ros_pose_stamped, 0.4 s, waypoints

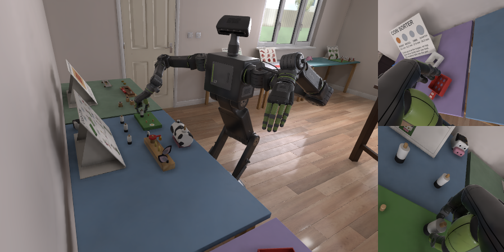R 456 -338 60, -1 0 -100, 94 -34 -1, 13, tips 15 26 124, 16 64 126, 6 45 63, -10 43 56, -22 42 51. L 443 519 331, 8 3 -100, -94 -34 -9, 96, tips 15 12 123, 21 -106 124, 4 -106 125, -13 -107 122, -28 -104 102. Base. Camera 1120 835 650, -61 -65 -46, -75 66 6
right_pose: {position: {x: 0.4557, y: -0.3380, z: 0.0596}, orientation: {x: -0.819, y: -0.573, z: 0.003, w: 0.002}}
right_gripper: {position: 0.0134}
right_thumb: {thumb_x: 0.0154, thumb_y: 0.0261, thumb_z: 0.1240}
right_index: {index_x: 0.0157, index_y: 0.0639, index_z: 0.1259}
right_middle: {middle_x: 0.0064, middle_y: 0.0451, middle_z: 0.0626}
right_ring: {ring_x: -0.0099, ring_y: 0.0432, ring_z: 0.0561}
right_little: {little_x: -0.0217, little_y: 0.0416, little_z: 0.0511}
left_pose: {position: {x: 0.4434, y: 0.5192, z: 0.3306}, orientation: {x: -0.819, y: 0.572, z: -0.025, w: 0.035}}
left_gripper: {position: 0.0960}
left_thumb: {thumb_x: 0.0150, thumb_y: 0.0120, thumb_z: 0.1231}
left_index: {index_x: 0.0211, index_y: -0.1056, index_z: 0.1242}
left_middle: {middle_x: 0.0040, middle_y: -0.1062, middle_z: 0.1253}
left_ring: {ring_x: -0.0126, ring_y: -0.1069, ring_z: 0.1215}
left_little: {little_x: -0.0281, little_y: -0.1044, little_z: 0.1022}
base: {forward: 0.0000, left: 0.0000, turn_left: 0.000}

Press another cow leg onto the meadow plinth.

right_pose: {position: {x: 0.4548, y: -0.3378, z: 0.0610}, orientation: {x: -0.819, y: -0.573, z: 0.004, w: 0.002}}
right_gripper: {position: 0.0216}
right_thumb: {thumb_x: 0.0154, thumb_y: 0.0212, thumb_z: 0.1241}
right_index: {index_x: 0.0152, index_y: 0.0723, index_z: 0.1255}
right_middle: {middle_x: 0.0064, middle_y: 0.0431, middle_z: 0.0732}
right_ring: {ring_x: -0.0099, ring_y: 0.0407, ring_z: 0.0627}
right_little: {little_x: -0.0217, little_y: 0.0394, little_z: 0.0557}
left_pose: {position: {x: 0.4429, y: 0.5193, z: 0.3309}, orientation: {x: -0.819, y: 0.572, z: -0.025, w: 0.035}}
base: {forward: 0.0001, left: -0.0001, turn_left: 0.000}
